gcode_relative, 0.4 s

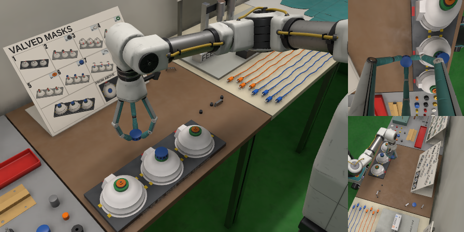R 540 22 80, 0 0 -100, -83 56 0, 29, tips 0 -19 198, 17 11 199, -20 12 199. Base. Camera 11 396 719, 53 -53 -67, -71 -71 0

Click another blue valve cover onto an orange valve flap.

G91 G1 X-55.6 Y73.2 Z14.6 A0.0 B0.0 C0.0 S13.9
